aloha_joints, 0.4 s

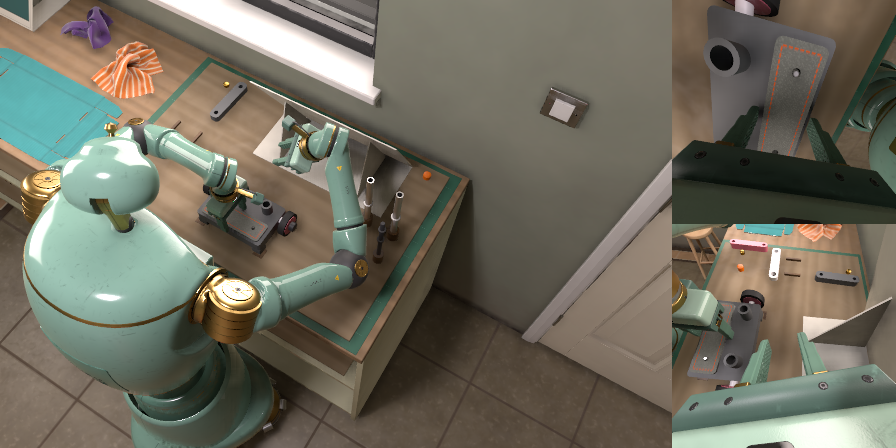R joints 67 25 -39 95 -125 107 91, 529 -47 990, -4 72 -70, 95 25 21, 38. L joints 76 12 -77 116 121 -136 -120, 362 0 876, 0 0 -100, -100 0 0, 68. Torso joints 259. Base. Camera -167 -631 2248, 41 25 -88, 52 -85 0
[1.318, 0.212, -1.338, 2.029, 2.113, -2.379, -2.102, 0.62, 1.172, 0.439, -0.679, 1.653, -2.184, 1.861, 1.585, 0.35, 0.259, 0.000, 0.000, 0.000]

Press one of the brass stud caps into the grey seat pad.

[1.355, 0.212, -1.338, 2.032, 2.147, -2.372, -2.088, 0.62, 1.172, 0.439, -0.679, 1.654, -2.184, 1.861, 1.585, 0.35, 0.259, 0.000, 0.000, 0.000]
